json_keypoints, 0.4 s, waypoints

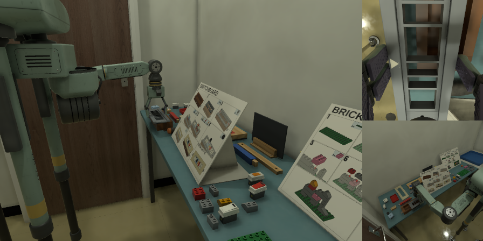R 541 395 847, 0 0 -100, 100 1 0, 83. Base. Camera 337 -721 1184, 28 91 -32, 96 -29 -1
{"arm": {"points": [541.0, 395.1, 966.5, 489.3, 394.6, 846.5, 592.6, 395.9, 846.5]}, "base": [0.0, 0.0, 0.000]}

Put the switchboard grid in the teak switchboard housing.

{"arm": {"points": [558.6, 434.5, 963.8, 510.4, 434.8, 844.6, 602.3, 436.0, 842.9]}, "base": [0.0, 0.1, 0.000]}
